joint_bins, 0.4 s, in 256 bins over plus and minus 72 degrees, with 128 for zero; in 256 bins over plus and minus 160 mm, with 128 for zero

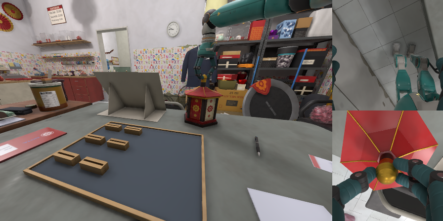R joints 66 100 -44 69 -80 94 112, 441 -623 245, 1 0 -100, 53 85 0, 21, tips 0 -23 144, 12 15 146, -12 17 146. L joints 109 80 -61 113 -69 102 -29, 426 237 332, 0 0 -100, 0 -100 0, 126, tips 0 75 145, 12 -74 147, -12 -74 147. Torso joints 435. Base. Head -46 20. Camera 168 -67 273, 66 -67 -34, -72 -70 0

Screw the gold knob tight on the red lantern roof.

128 127 128 127 128 129 135 14 128 128 128 128 128 128 128 128 128 128 128 128 128 128 128 128 255 128 128 128 128 128 128 128 128 128 128 128 128 128 128 128
